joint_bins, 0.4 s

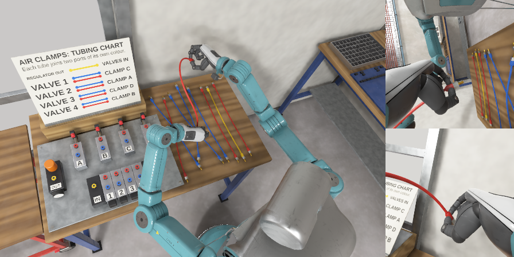R joints 89 12 -30 71 25 -65 49, 763 -123 365, 55 43 -71, 83 -27 49, 2, tips 18 35 106, 18 58 108, 6 45 62. L joints 77 15 -35 87 98 -83 -95, 542 -17 246, 47 -62 -63, 75 65 -8, 1, tips 19 -35 106, 20 -58 107, 6 -45 63. Torso joints 236. Base. Camera 204 390 1125, 34 -38 -86, -59 -80 12

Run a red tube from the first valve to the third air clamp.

128 128 128 128 128 128 128 0 128 128 128 128 128 128 128 128 128 128 128 128 128 128 128 128 0 128 128 128 128 128 128 128 128 128 128 124 230 115
